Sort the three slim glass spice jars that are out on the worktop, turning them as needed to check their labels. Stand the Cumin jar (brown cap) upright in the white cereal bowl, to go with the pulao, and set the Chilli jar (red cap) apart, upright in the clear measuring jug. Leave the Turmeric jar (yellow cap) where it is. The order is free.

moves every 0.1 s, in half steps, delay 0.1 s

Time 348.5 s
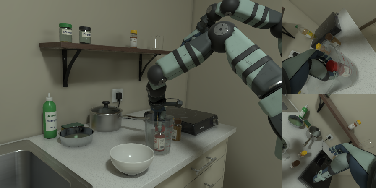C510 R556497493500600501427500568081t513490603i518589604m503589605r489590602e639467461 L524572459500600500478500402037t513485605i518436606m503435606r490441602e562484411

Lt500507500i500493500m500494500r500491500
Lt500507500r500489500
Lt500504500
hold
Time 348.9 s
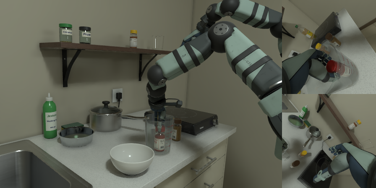C510 R556497493500600501427500568081t513490603i518589604m503589605r489590602e639467461 L524572459500600500478500402049t512492605i518430606m503430606r490430602e562484411

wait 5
L501498497
hold
hold
hold
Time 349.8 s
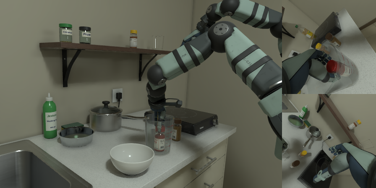C510 R556497493500600501427500568081t513490603i518589604m503589605r489590602e639467461 L524572459500600500478500402050t512492605i518429606m503430606r490429602e562484411

L502478499
L502456499
L504428500
L513410503
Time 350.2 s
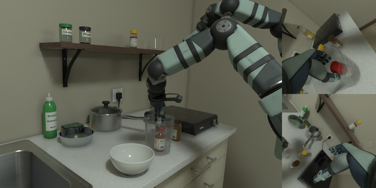C510 R556497493500600501427500568081t513490603i518589604m503589605r489590602e639467461 L524566459500600500478500402050t512492605i518429606m503430606r490429602e563482410

L538418519
L566442539e547472492
L581472556e543478492
L584494566e530486492
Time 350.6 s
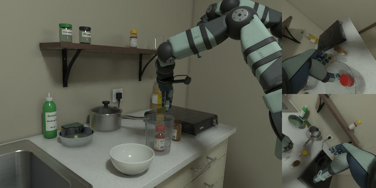C510 R556496493500600501427500568081t513490603i518589604m503589605r489590602e639466461 L536550467500600500478500402050t512492605i518429606m503430606r490429602e574474405

L578514573e513498503
L565526577e494510514
L538540577e469526524
L514544569e453538528
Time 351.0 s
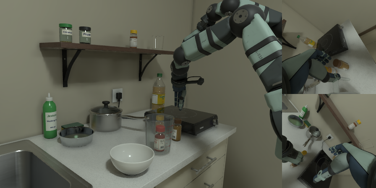C510 R557497493500600501427500568081t513490603i518589604m503589605r489590602e639467461 L549555483500600500478500402050t512492605i518429606m503430606r490429602e574475407

L496538551e460538527
L491526531
L493512512
hold
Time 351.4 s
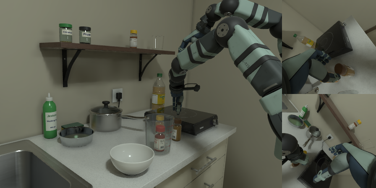C510 R556497493500600501427500568081t513490603i518589604m503589605r489590602e639467461 L548561491500600500479500402050t512492605i518429606m503430606r490429602e568481412

hold
hold
hold
hold
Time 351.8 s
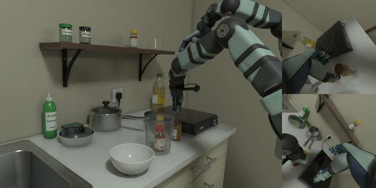C510 R557496493500600501427500568081t513490603i518589604m503589605r489590602e639467461 L548561491500600500479500402050t512492605i518429606m503430606r490429602e568481412

hold
L501500497
hold
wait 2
L502514499t500503500i500497500m501497500r500497500
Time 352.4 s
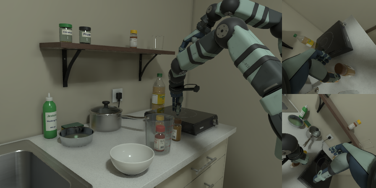C510 R556497493500600501427500568081t513490603i518589604m503589605r489590602e639467461 L548562491500600500479500402050t512492605i518429606m503430606r490429602e568481412

L504528498t500506500i500494500m501494500r500494500
L504536498
L504536498
L502532499
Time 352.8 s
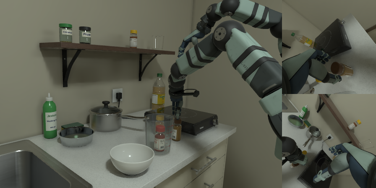C510 R556497493500600501427500568081t513490603i518589604m503589605r489590602e639467461 L548569491500600500478500402061t512497605i518424606m504424606r490424602e567484414

L502522499r500499500e483514506
L502512499
hold
hold
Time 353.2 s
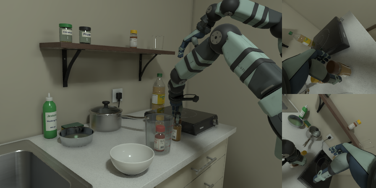C510 R556497493500600501427500568081t513490603i518589604m503589605r489590602e639466461 L548572491500600500479500402061t512498605i518424606m504424605r490423602e566485415

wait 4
L503498496
hold
hold
L502498499
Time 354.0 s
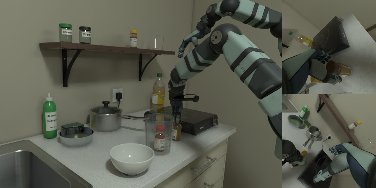C510 R556497493500600501427500568081t513490603i518589604m503589605r489590602e639467461 L548572491500600500479500402061t512498605i518424606m504424605r490423602e566485414

Lt500499500i499501500m500502500r500502500
Lt500495500i499504500m500505500r500505500
Lt500492500i500508500m500508500r500508500
Lt500490500i500510500m500510500r500510500
Lt500489500i500511500m500511500r500511500
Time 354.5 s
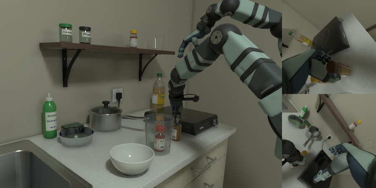C510 R556497493500600501427500568081t513490603i518589604m503589605r489590602e639467461 L548572491500600500479500402046t512490605i518431606m504432606r490431602e566485415

Lt500495500i500504500m500505500r500505500
Lt500497500i500505500m500504500r500504500
Lt501494499i500505499m500503499r500504500
Lt502478495i500513497m500507498r500506500
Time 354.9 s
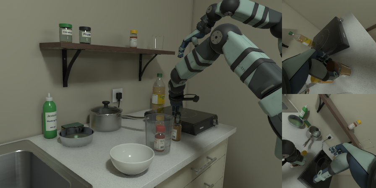C510 R556497493500600501427500568081t513490603i518589604m503589605r489590602e639467461 L548572491500600500479500402036t513486605i518438606m504437606r490438602e566485415

Lt503465487i499520494m500511496
L502494499t503466487
L502476499t503469489i499520494m500513496r500502500
L501450497t502475492i500517496m501512497r500503500
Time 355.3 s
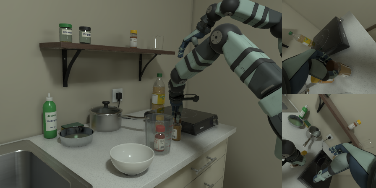C510 R556497493500600501427500568081t513490603i518589604m503589605r489590602e639467461 L548572491500600500479500402031t513482604i517439605m503438605r490443602e566485414

L503420496t501481495i500514497m501509498
L503398496500502500500t500487497i500510498m501507498
L501388497t500491498i499508498m500506498
L499390494t500493499i499506499m500505499
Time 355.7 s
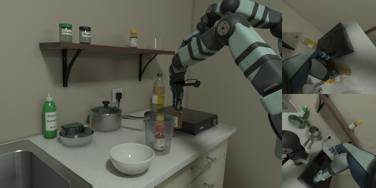C510 R557496493500600501427500568081t513490603i518589604m503589605r489590602e639466461 L548551491500600500478500402032t513484604i518439605m503438605r490445602e568477407

L492390484t500494499i499504499m500504499
L484394472t500495499
L471406454
L460420437t500490498i500505499m501504499
